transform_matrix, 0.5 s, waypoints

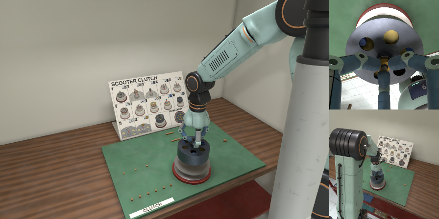R 374 84 153, 1 0 -100, -78 -63 0, 12, tips 0 -14 132, 13 7 132, -11 6 132. Base. Camera -172 471 654, 79 -38 -48, -42 -91 1
matrix: 0.629 -0.777 0.006 0.374 -0.777 -0.629 0.000 0.084 0.003 -0.005 -1.000 0.153; gripper: 0.012; thumb: 0.000 -0.014 0.132; index: 0.013 0.007 0.132; middle: -0.011 0.006 0.132
base: 0.000 0.000 0.000

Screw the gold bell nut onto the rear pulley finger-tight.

matrix: 0.625 -0.781 0.004 0.373 -0.781 -0.625 0.000 0.085 0.003 -0.003 -1.000 0.151; gripper: 0.032; thumb: 0.000 -0.024 0.133; index: 0.021 0.012 0.132; middle: -0.020 0.012 0.133
